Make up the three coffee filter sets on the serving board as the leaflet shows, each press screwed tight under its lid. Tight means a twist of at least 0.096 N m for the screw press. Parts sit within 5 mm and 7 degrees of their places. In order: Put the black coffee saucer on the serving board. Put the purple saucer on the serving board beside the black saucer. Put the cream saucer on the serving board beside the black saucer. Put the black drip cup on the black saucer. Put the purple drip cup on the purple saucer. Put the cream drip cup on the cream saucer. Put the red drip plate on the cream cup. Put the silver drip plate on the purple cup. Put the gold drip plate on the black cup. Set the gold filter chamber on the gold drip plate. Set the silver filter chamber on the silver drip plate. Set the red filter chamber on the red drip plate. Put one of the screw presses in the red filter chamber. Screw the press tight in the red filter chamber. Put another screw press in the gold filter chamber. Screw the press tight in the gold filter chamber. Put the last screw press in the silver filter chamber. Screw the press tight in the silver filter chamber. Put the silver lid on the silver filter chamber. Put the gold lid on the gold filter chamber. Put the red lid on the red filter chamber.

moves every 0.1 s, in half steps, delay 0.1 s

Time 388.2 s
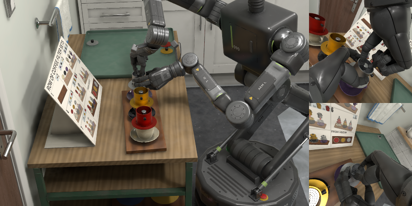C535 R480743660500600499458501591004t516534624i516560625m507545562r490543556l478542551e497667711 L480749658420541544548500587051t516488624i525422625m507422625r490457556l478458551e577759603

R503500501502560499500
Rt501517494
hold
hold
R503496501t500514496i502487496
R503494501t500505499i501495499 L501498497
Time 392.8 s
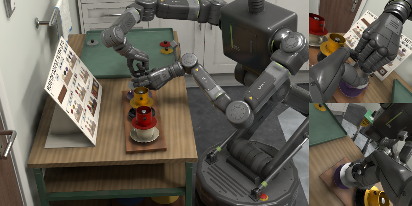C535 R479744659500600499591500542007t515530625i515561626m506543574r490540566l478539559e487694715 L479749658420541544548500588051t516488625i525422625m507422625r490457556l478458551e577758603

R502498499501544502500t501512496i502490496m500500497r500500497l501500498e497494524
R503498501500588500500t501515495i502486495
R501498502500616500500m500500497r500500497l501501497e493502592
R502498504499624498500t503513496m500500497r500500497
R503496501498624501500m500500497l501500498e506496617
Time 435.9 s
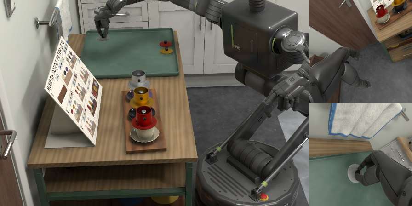C535 R434740747500600500428500569004t516532624i516557625m506545562r489543556l478542551e508701785 L599719554499600500597500526080t515501625i524405626m506406625r490460566l479461560e693688587

B500502497
B502508490
B504517478
B507527465
B509536454
B511543445
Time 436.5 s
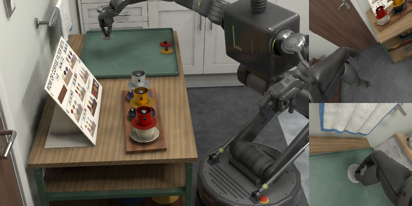C535 R443740753500600500435501576004t516532624i516558625m506545562r489543556l478542551e520701784 L590719546499600500599501517080t515501625i524405626m506406625r490460566l479461560e687688570

B513550436
B515555428
B517559423
B518562420
L497500499 B518564417
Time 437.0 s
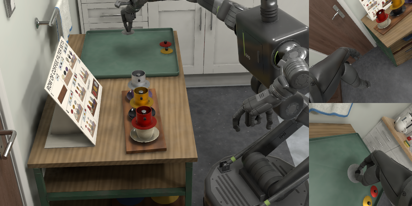C535 R470740764500600499453501588004t516532624i516558625m506545562r489543556l478542551e555701776 L566719529499600500600501494080t515501625i524405626m506406625r490460566l479461560e662688526

B518563417
B518561420
B517559424
B515554430
B513549436
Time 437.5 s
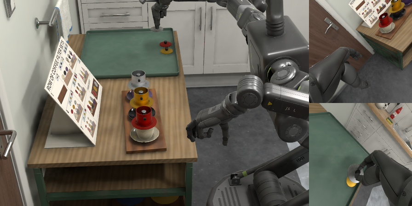C535 R504740769500600500480500598004t516532624i516557625m506545562r489543556l478542551e590701757 L531719516500600501594500466080t515501625i524405626m506406625r490460566l479461560e623688487

B511542445
B509534456
B506525467
B504516479
hold
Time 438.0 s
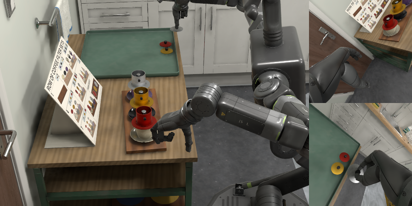C535 R525740768500600500497500600004t516532624i516557625m506545562r489543556l478542551e605701743 L508720514500600501587500450080t515501625i524405626m506406625r490460566l479461560e598688472

hold
hold
hold
hold
hold
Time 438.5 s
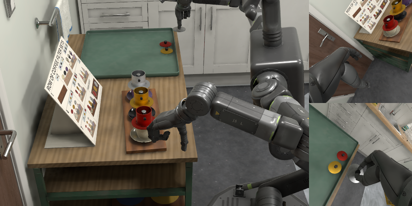C535 R526740768500600499498501600004t516532624i516557625m506545562r489543556l478542551e605701743 L508719515500600500587500450080t515501625i524405626m506406625r490460566l479461560e598688472

hold
hold
hold
R480494484500498500500
R456486465500496500500
R429478440500494500500
